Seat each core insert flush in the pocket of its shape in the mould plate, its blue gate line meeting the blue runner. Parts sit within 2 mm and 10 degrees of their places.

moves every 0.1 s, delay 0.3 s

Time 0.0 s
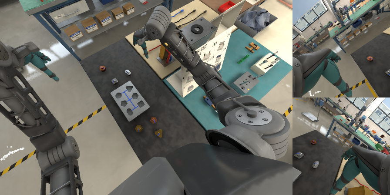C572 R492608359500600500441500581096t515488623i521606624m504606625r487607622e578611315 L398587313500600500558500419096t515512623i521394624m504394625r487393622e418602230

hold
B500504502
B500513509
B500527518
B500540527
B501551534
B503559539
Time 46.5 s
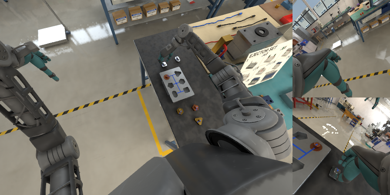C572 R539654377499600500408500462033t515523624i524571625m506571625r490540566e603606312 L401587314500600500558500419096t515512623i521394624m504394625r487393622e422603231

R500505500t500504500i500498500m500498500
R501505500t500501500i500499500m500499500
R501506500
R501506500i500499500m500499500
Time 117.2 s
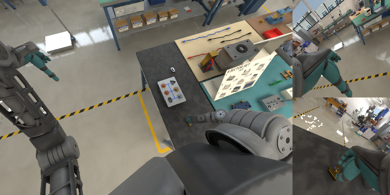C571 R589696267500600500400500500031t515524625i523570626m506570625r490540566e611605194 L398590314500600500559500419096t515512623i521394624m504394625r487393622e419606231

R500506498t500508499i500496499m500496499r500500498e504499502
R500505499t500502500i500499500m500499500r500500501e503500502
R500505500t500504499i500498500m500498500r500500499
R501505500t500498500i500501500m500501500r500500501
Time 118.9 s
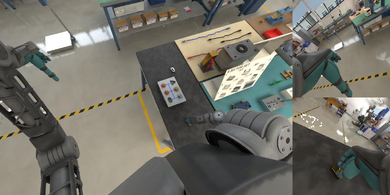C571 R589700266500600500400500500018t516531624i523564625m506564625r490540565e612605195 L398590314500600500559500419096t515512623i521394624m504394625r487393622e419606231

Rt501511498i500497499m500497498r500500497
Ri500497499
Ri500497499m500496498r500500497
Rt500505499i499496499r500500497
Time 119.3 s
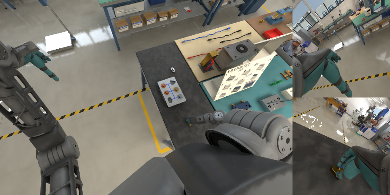C571 R589701266500600500400500500015t515530624i523560625m506561626r490540566e612606195 L398590314500600500559500419096t515512623i521394624m504394625r487393622e419606231

Rm500495499
Rr500500497
Rt500506498r500501497
Rt500507498
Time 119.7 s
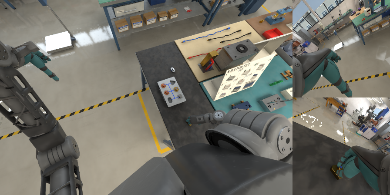C571 R589701266500600500400500500009t516535624i524559625m506560625r490541562e612606195 L398590314500600500559500419096t515512623i521394624m504394625r487393622e419606231

Rr500501497
R500499500i500496499
R500497500r500501498
R499495500
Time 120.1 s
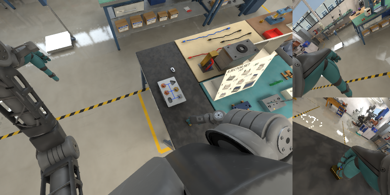C571 R589701266500600500400500500009t516535624i523558625m507559625r490541558e612606195 L398590314500600500559500419096t515512623i521394624m504394625r487393622e419606231

R499492501t500508498i499496499m499494498r500501499
R498491504
R498491507
R497493512500501500500
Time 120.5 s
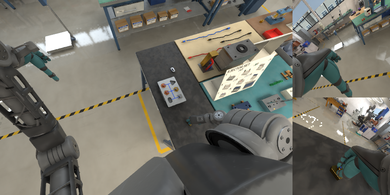C571 R589700266500600500400500500009t516535624i524558625m507559625r490542556e612605195 L398590314500600500559500419096t515512623i521394624m504394625r487393622e419606231

R497495515500502500500
R496496517500502500500
R495496516501502500500
R495497515501502500500
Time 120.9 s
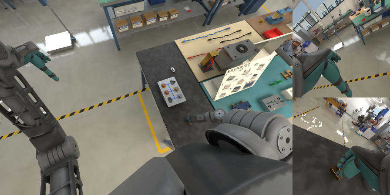C571 R588697269500600500400500500008t515534624i524557625m506558626r490543555e613605195 L398590314500600500559500419096t515512623i521394624m504394625r487393622e419606231

R496497514500502500500
R495497515
R495497516500502500500
R495497515
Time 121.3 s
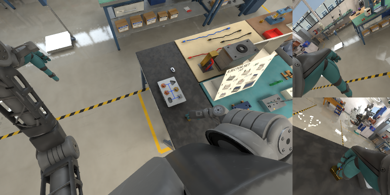C571 R586695275500600500400500504008t515534624i524557625m506558626r490543555e614608199 L398590314500600500559500419096t515512623i521394624m504394625r487393622e419606231

R496497515500502500500e499510508
R496496514500502500500
R495496514500502500500
R496496513
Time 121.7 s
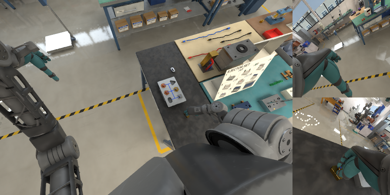C571 R584694282500600500400500506008t515534624i524557625m506558626r490543555e615612203 L398590314500600500559500419096t515512623i521394624m504394625r487393622e419606231

R497497513501501499500
R497497510
R497498507500502500500
R499498505
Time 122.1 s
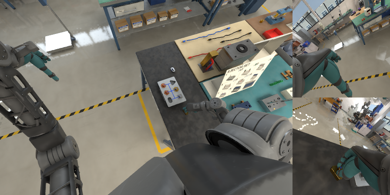C571 R582693287500600500400500508008t515534624i524557625m506558626r490543555e615615206 L398590314500600500559500419096t515512623i521394624m504394625r487393622e419605231

R500499503
hold
hold
hold
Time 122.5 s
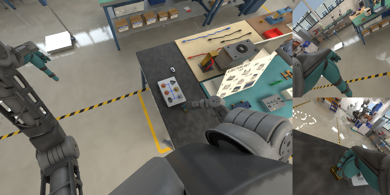C571 R581693291501600500401501510008t515534624i524557625m506558626r490543555e616617208 L398590314500600500559500419096t515512623i521394624m504394625r487393622e419606231

R500498501
R500497502
R499495504
R498493506
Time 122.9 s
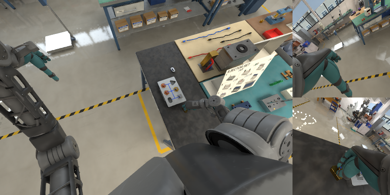C571 R581693291501600500401501510008t515534624i524557625m506558626r490543555e616617209 L398590314500600500559500419096t515512623i521394624m504394625r487393622e419606231

R498492508500501500500
R498490509
R496490512500501501500
R494491515500501501500
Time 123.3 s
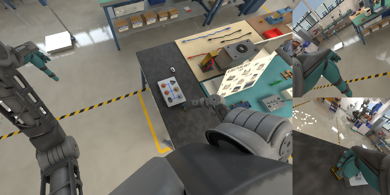C571 R580691293501600500401501510008t515534624i524557625m506558626r490543555e616617210 L398590314500600500559500419096t515512623i521394624m504394625r487393622e419605231

R493493518500502501500
R493494520500502502500
R493494521499502502500
R493495522
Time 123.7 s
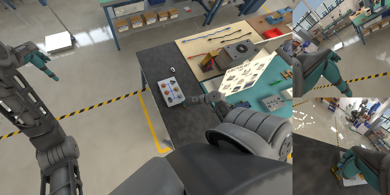C571 R578687298500600500401500512008t515534624i524557625m506558626r490543555e617619213 L398590314500600500559500419096t515512623i521394624m504394625r487393622e419606231

R494496521500502501500
R494498521500502501500
R494499521500502501500e496511518
R493499522
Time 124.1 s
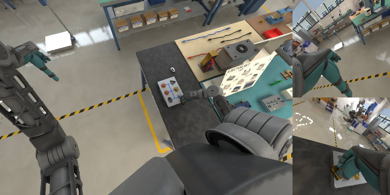C571 R575685307498600499401498515008t515534624i524557625m506558626r490543555e618623221 L398590314500600500559500419096t515512623i521394624m504394625r487393622e419606231

R493499521500502500500
R494499521
R493499521500502500500
R492498522
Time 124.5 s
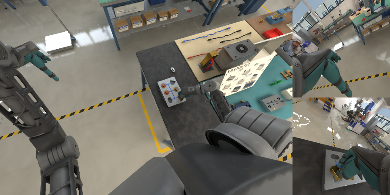C571 R573685316496600499402497517008t515534624i524557625m506558626r490543555e617628229 L398590314500600500559500419096t515512623i521394624m504394625r487393622e419606231

R492498522500502501500
R494498523
R494499522
R493499521501502500500
